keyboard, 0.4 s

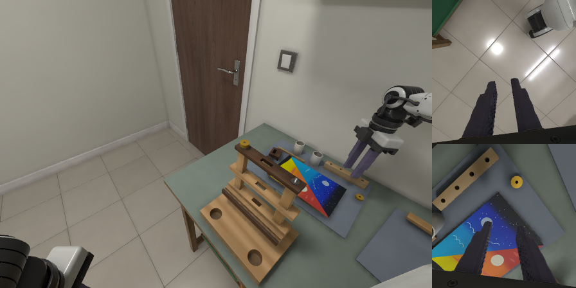R 474 465 416, -8 99 -8, -11 -9 -99, 39. L -241 477 51, 0 100 0, 1 0 -100, 24. Base. Head -20 40. Camera 1377, 0 64 77, 100 0 0

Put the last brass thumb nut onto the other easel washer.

R> d59 f47 s30 i4 e11 l4
